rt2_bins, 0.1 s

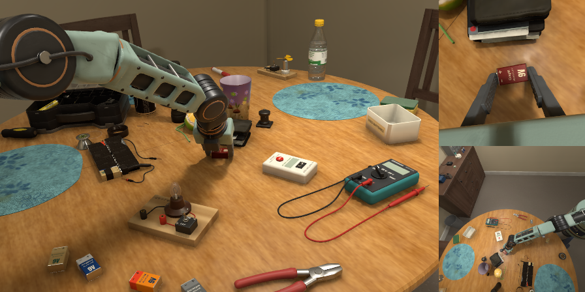R 839 -274 760, 53 6 -85, 11 -99 0, 47. Camera -15 -540 1244, 85 26 -46, 27 -96 -6

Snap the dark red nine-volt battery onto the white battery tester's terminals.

0 125 129 131 128 128 115 134
